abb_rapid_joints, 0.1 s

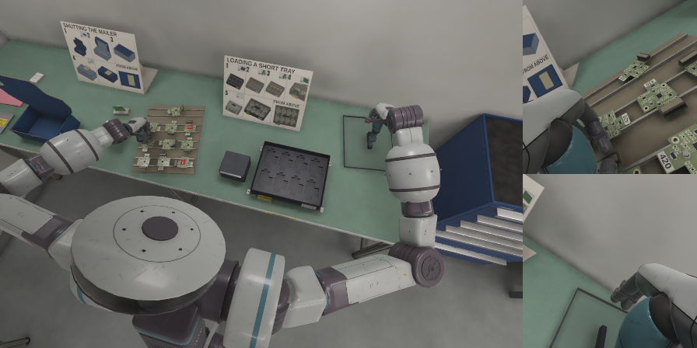R joints 81 63 -36 95 63 -78 21, 788 -484 238, 0 0 -100, 100 0 0, 119, tips 21 -14 152, 30 130 154, 6 130 155. L joints 90 88 -83 112 48 -48 59, 628 550 23, 0 1 -100, -96 -28 0, 0, tips 24 -43 133, 28 -70 135, 9 -54 85. Torso joints 453. Base. Camera 103 -201 1112, 39 11 -91, 25 -97 -1
T_ROB_R: MoveAbsJ [81.4,63.0,-36.0,95.3,62.6,-78.5,20.8], vmax, fine, tool0;
T_ROB_R: g_MoveTo 119.0;
T_ROB_R: Set_thumb [21.3,-13.6,151.9];
T_ROB_R: Set_index [29.9,129.6,153.6];
T_ROB_R: Set_middle [5.8,130.3,154.5];
T_ROB_L: MoveAbsJ [89.7,87.8,-83.4,112.4,48.4,-48.3,59.0], vmax, fine, tool0;
T_ROB_L: g_MoveTo 0.0;
T_ROB_L: Set_thumb [24.4,-42.7,133.1];
T_ROB_L: Set_index [27.6,-70.5,135.4];
T_ROB_L: Set_middle [8.8,-54.1,84.7];
Set_torso [452.5];
Set_base [0.0,0.0,0.0];

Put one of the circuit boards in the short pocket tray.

T_ROB_R: Set_thumb [21.2,-13.5,151.9];
T_ROB_R: Set_middle [5.7,130.2,154.5];
T_ROB_L: MoveAbsJ [89.7,87.8,-83.3,112.5,48.5,-48.4,58.9], vmax, fine, tool0;
T_ROB_L: g_MoveTo 0.3;
T_ROB_L: Set_thumb [25.0,-46.7,131.3];
T_ROB_L: Set_index [28.2,-66.6,133.5];
T_ROB_L: Set_middle [8.8,-54.1,81.2];
